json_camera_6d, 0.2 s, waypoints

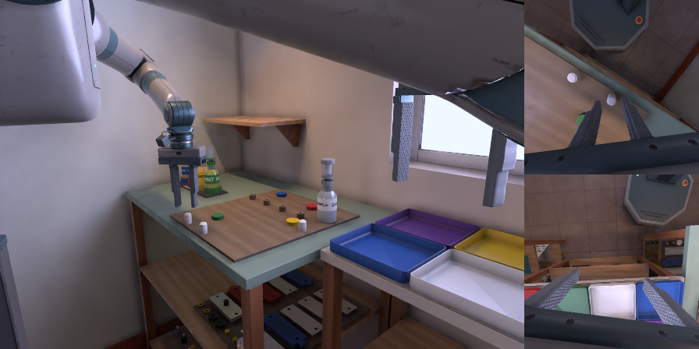R 245 12 455, 2 97 23, -43 -20 88, 128. L -225 83 983, 2 97 23, -98 -3 21, 41. Base. Camera 374, -3 -97 -23
{"right": {"position": [0.245, 0.012, 0.455], "rotation": [-0.903, 0.120, -0.412, -0.428, -0.196, 0.882], "gripper": 0.128}, "left": {"position": [-0.225, 0.083, 0.983], "rotation": [-0.212, 0.229, -0.950, -0.977, -0.027, 0.212], "gripper": 0.041}, "base": [0.000, 0.000, 0.000]}

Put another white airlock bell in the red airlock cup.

{"right": {"position": [0.245, 0.012, 0.455], "rotation": [-0.903, 0.121, -0.412, -0.428, -0.197, 0.882], "gripper": 0.128}, "left": {"position": [-0.225, 0.083, 0.984], "rotation": [-0.212, 0.229, -0.950, -0.977, -0.028, 0.212], "gripper": 0.041}, "base": [0.000, 0.000, 0.000]}
